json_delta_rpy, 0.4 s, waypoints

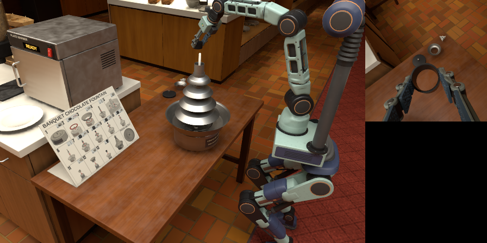R 582 -223 402, 46 -35 -81, -61 -79 0, 49. Base. Camera 151 1313 923, 27 -80 -54, -95 -33 1

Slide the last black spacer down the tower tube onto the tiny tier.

{"arm": {"position": {"x": -36.6, "y": 126.8, "z": 64.4}, "rotation": {"roll": 0.3, "pitch": 0.7, "yaw": -3.9}, "grip": 0.28}, "base": {"forward": 0.1, "left": 0.0, "turn_left": 0.0}}
